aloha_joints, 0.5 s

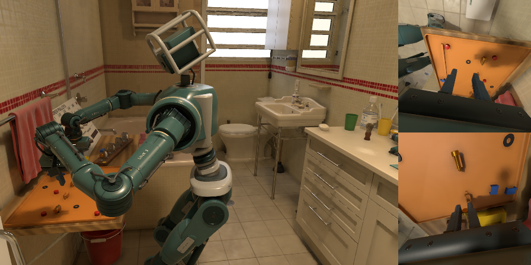R joints 88 11 -98 74 -97 91 -35, 518 -55 78, 3 -20 -98, 99 15 0, 15. L joints 42 64 -32 115 93 -94 -44, 400 264 147, 2 -36 -93, 100 7 0, 36. Torso joints 357. Base. Camera -60 1086 590, 3 -95 -30, -100 -3 2
[0.736, 1.113, -0.560, 2.007, 1.622, -1.649, -0.765, 0.33, 1.533, 0.190, -1.713, 1.284, -1.687, 1.582, -0.614, 0.13, 0.357, 0.000, 0.000, 0.000]

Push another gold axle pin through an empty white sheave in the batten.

[0.736, 1.113, -0.560, 2.007, 1.622, -1.649, -0.764, 0.33, 1.598, 0.577, -1.696, 1.691, -1.655, 1.643, -0.484, 0.08, 0.357, 0.000, 0.000, 0.000]
